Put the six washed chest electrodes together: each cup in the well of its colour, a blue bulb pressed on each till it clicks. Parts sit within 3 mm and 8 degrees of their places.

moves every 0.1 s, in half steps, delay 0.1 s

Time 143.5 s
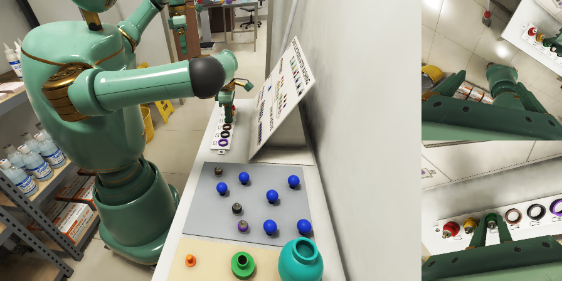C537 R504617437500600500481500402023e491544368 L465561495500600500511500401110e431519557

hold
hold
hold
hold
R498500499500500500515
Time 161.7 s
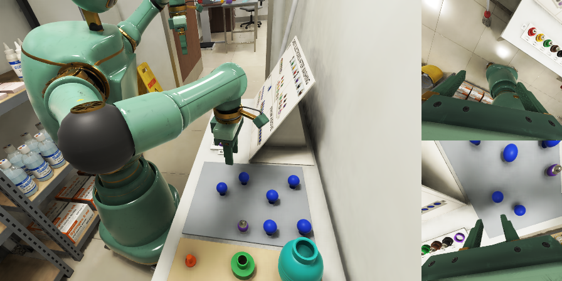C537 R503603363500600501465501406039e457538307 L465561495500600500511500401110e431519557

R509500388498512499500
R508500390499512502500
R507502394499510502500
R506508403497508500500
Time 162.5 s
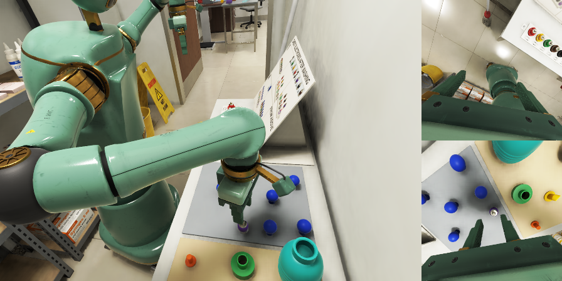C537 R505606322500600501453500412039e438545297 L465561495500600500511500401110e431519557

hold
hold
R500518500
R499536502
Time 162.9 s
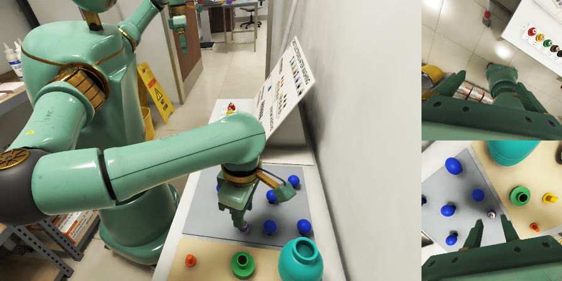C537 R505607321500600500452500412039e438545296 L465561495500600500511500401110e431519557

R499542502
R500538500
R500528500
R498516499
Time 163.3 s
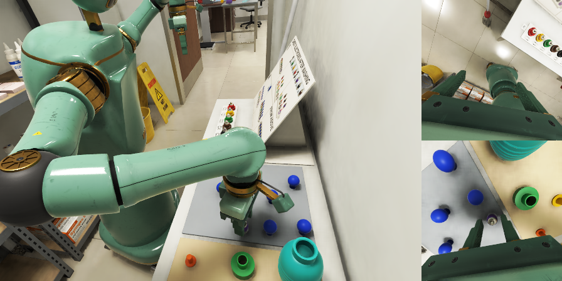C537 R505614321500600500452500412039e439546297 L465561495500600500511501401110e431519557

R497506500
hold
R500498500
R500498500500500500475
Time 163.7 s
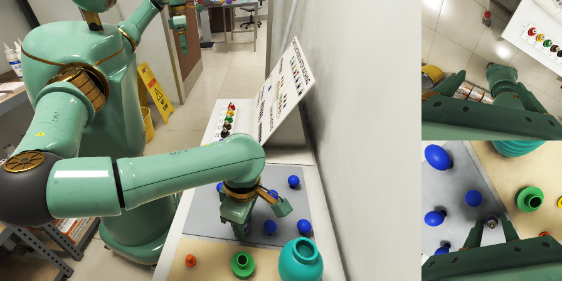C537 R505618322500600500452500412039e439546297 L465561495500600500511500401110e431519557

hold
hold
hold
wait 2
R499476502
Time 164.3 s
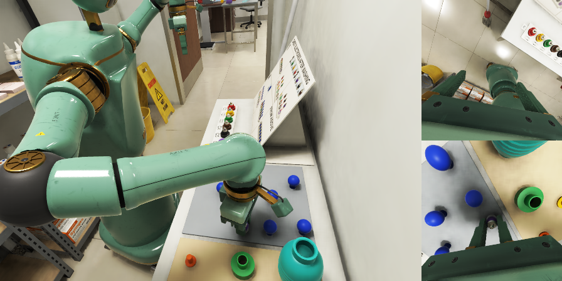C537 R505618322500600500452500412023e439546297 L465561495500600500511500401110e431519557

R498452506
R495442521
R494444540500498500500
R495458563500494500500e520480507
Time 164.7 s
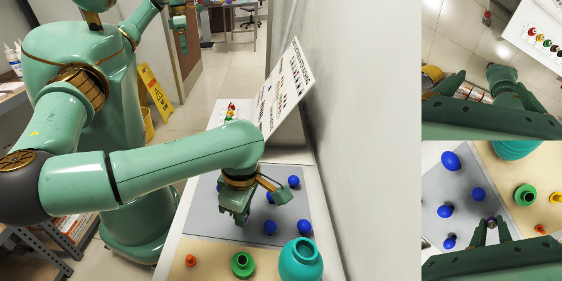C537 R505609324500600500452500412023e438545297 L465561495500600500511501401110e431519557

R491478582500492500500e532476513
R490490596502490501500
R488496602502488501500
R487500607502488501500
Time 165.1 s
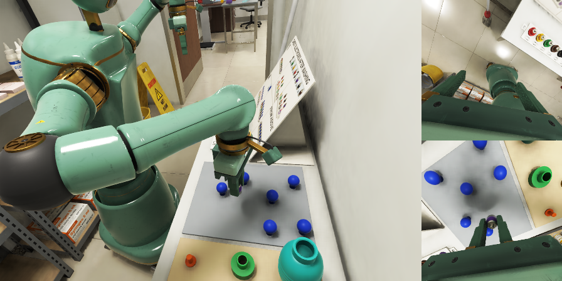C537 R503603341500600499457500410023e445541299 L465561495500600501511501401110e431519557

R487500607500488500500
R487500607501486498500
R487500607503486500500
R487500607503486500500
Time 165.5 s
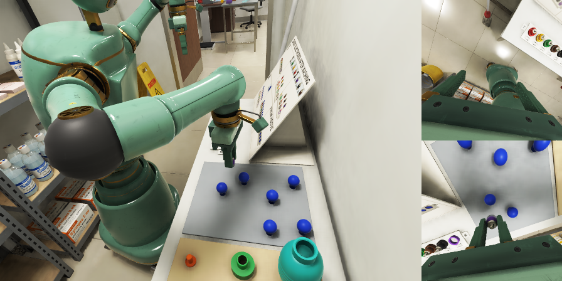C537 R501603361500600499465499406023e458537307 L465561495500600501511501401110e431519557

R487500607503486500500
R487502607502488501500
R488506602502490501500
R490516586503492500500e547500565
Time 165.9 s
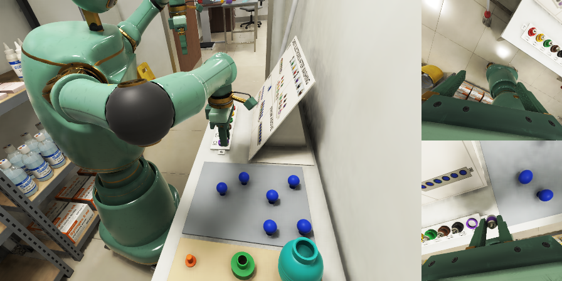C537 R498604387500600499476499403023e473535321 L465561495500600501511501401110e431519557

R492530566503494500500
R496538539
R500538517
R499522504
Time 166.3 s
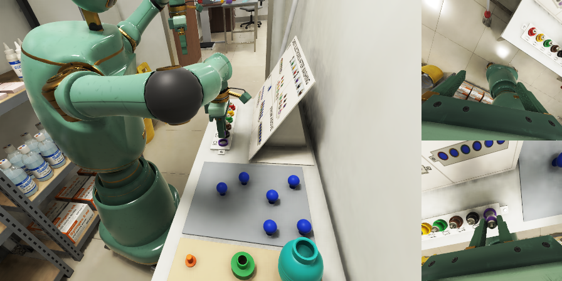C537 R497609402500600499480499402023e481537333 L465561495500600501511501401110e431519557

hold
hold
hold
R500500500
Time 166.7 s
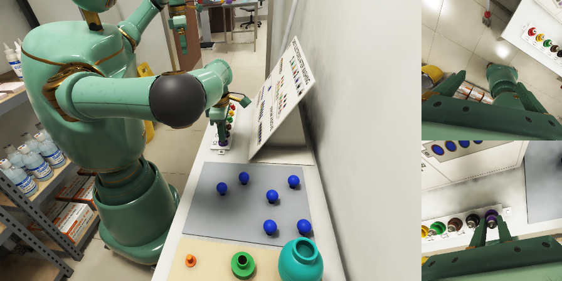C537 R497612402500600500480500402023e482539334 L465561495500600500511500401110e431519557

R499504502
R497508500
R498510499
R500510500
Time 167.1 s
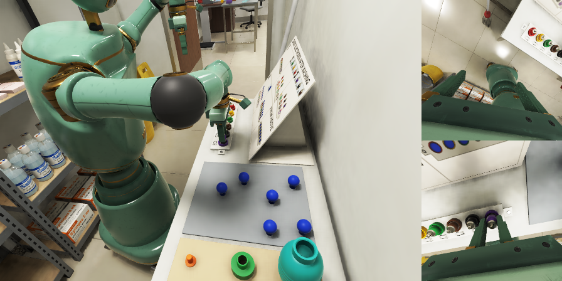C537 R497614402500600500480500402023e482540334 L465561495500600500511500401110e431519557

R500510500
R498510499500498500500
R498510499
R500510500
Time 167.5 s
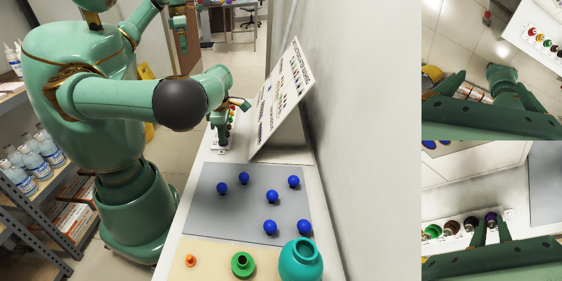C537 R497616402500600500481500402023e482541334 L465561495500600500511500401110e431519557

R499508502
R500498500
hold
hold
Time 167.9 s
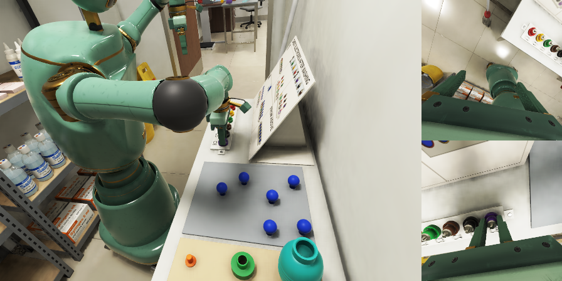C537 R497617402500600500481500402023e482541334 L465561495500600500511500401110e431519557

hold
hold
hold
R499500502500500500515
R499500502500500500512
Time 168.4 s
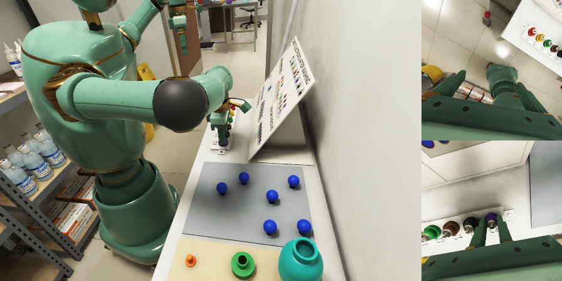C537 R497617402500600500481500402023e482541334 L465561495500600500511500401110e431519557

hold
hold
R498494499
R498472499
R501452496
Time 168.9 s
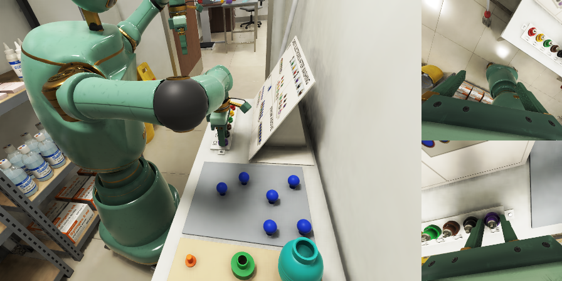C537 R497616402500600500481500402035e482541334 L465561495500600500511500401110e431519557

R502448484
R508454469500500500504
R515466444
R520478424500500500509
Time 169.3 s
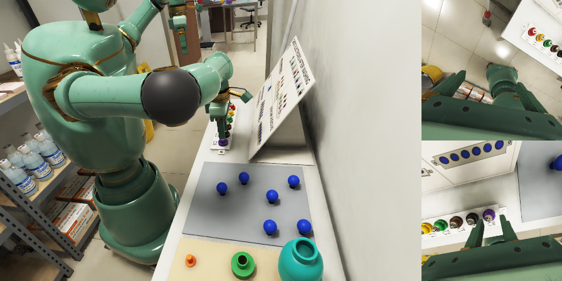C537 R498606399500600500481500402035e479536330 L465561495500600500511500401110e431519557

R525488410
R528494407498500499510
R527496404
R526496405
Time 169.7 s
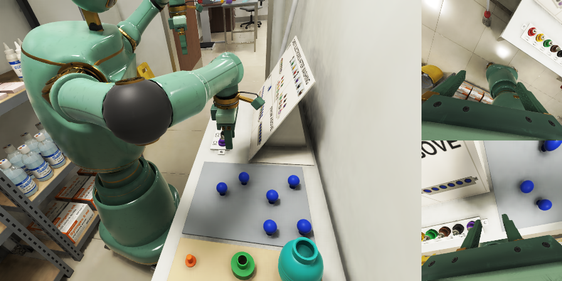C537 R503603380500600501481501402045e469535317 L465561495500600500511500401110e431519557

R526500413
R522508425
R514516446
R509518467
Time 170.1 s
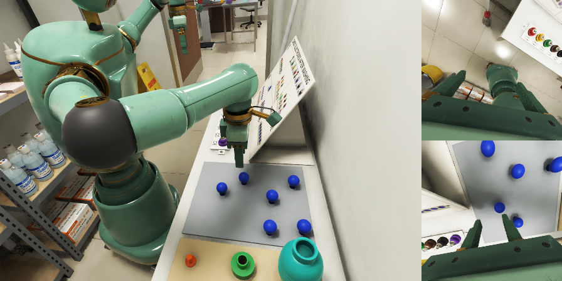C537 R509604361500600501481501402045e460537309 L465561495500600500511500401110e431519557

R504512484
hold
R500500500499500502500
hold
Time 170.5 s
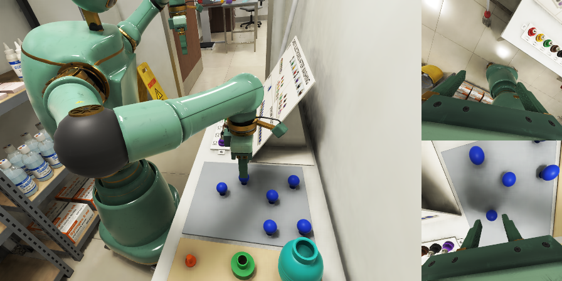C537 R510606356500600500481500402045e458538307 L465561495500600500511500401110e431519557

hold
R497516500
R497534500
R499542502
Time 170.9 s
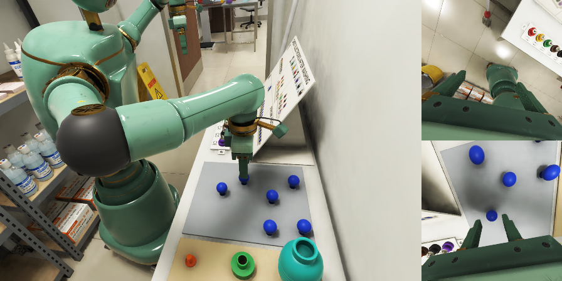C537 R510608357499600500481500402045e459538308 L465561495500600500511500401110e431519557

R500540500
R500528500
R500514500
R497506500
